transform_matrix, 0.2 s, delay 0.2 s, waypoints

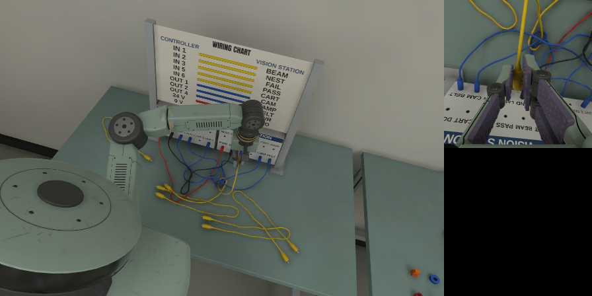R 698 -215 171, 11 3 -99, -20 98 1, 12. Base. Camera -32 -233 1041, 66 8 -75, 24 -96 12
matrix: -0.975 -0.196 0.107 0.698 -0.194 0.981 0.029 -0.215 -0.111 0.008 -0.994 0.171; gripper: 0.012
base: 0.000 0.000 0.000

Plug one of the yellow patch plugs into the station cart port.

matrix: -0.990 -0.075 0.120 0.762 -0.074 0.997 0.009 -0.291 -0.120 0.000 -0.993 0.142; gripper: 0.000
